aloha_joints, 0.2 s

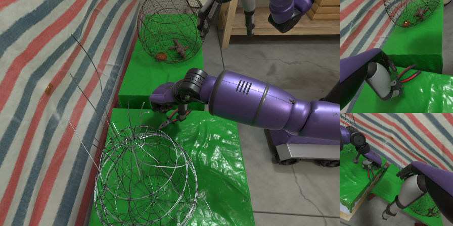R joints 53 -13 -34 105 -9 -116 32, 762 36 353, 0 0 -100, 100 0 0, 168, tips 26 -18 216, 37 182 218, 7 183 219, -22 184 213, -49 181 180. L joints 66 25 -55 60 70 -54 -26, 988 246 50, 0 0 -100, -70 72 0, 33, tips 27 -41 205, 27 -124 207, 10 -76 130, -17 -71 116, -38 -69 104. Torso joints 250. Camera 926 835 762, 8 -64 -77, -100 -7 -5
[1.155, 0.443, -0.959, 1.043, 1.215, -0.945, -0.450, 0.19, 0.027, -0.041, 0.205, 0.027, -0.124, 0.207, 0.010, -0.076, 0.130, -0.017, -0.071, 0.116, -0.038, -0.069, 0.104, 0.933, -0.229, -0.597, 1.832, -0.151, -2.033, 0.554, 1.00, 0.026, -0.018, 0.216, 0.037, 0.182, 0.218, 0.007, 0.183, 0.219, -0.022, 0.184, 0.213, -0.049, 0.181, 0.180, 0.250]

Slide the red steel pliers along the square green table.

[1.152, 0.439, -0.957, 1.032, 1.216, -0.939, -0.459, 0.18, 0.027, -0.043, 0.204, 0.027, -0.121, 0.206, 0.010, -0.076, 0.129, -0.017, -0.071, 0.115, -0.037, -0.069, 0.104, 0.933, -0.229, -0.597, 1.832, -0.151, -2.033, 0.554, 1.00, 0.026, -0.018, 0.216, 0.037, 0.182, 0.218, 0.007, 0.183, 0.219, -0.022, 0.184, 0.213, -0.049, 0.181, 0.180, 0.250]
